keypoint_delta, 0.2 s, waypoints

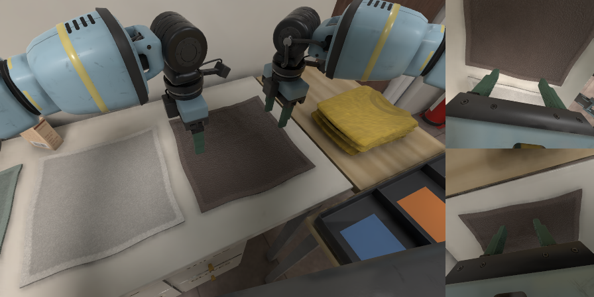R 139 390 423, 0 100 0, 40 0 -92, 56. L -69 367 334, 0 100 0, 40 0 -92, 83. Base. Head -12 52. Camera 1274, 0 78 62, 100 0 0

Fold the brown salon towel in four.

R500520500500500500500500500 L499535501496499515508501481 B500500500 E499500
